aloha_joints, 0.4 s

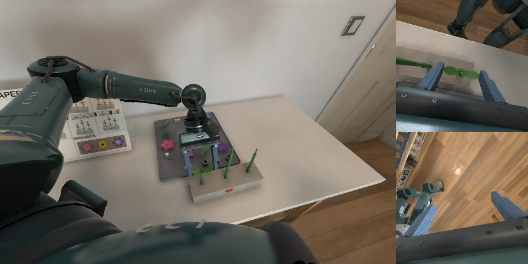R joints 121 1 82 108 59 87 70, 230 -542 1149, 0 0 -100, 0 -100 0, 110. L joints 90 50 -101 113 -64 75 -82, 336 135 963, -37 -32 -87, -66 75 0, 69. Torso joints 426. Base. Head 26 44. Camera 103 36 1358, 65 31 -70, 44 -90 0
[1.574, 0.881, -1.763, 1.975, -1.123, 1.300, -1.440, 0.63, 2.108, 0.014, 1.436, 1.878, 1.023, 1.519, 1.226, 1.00, 0.426, 0.000, 0.000, 0.000, 0.453, 0.770]

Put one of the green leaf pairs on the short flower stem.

[1.558, 0.887, -1.764, 1.968, -1.125, 1.291, -1.460, 0.60, 2.108, 0.014, 1.436, 1.878, 1.023, 1.519, 1.227, 1.00, 0.426, 0.000, 0.000, 0.000, 0.451, 0.769]
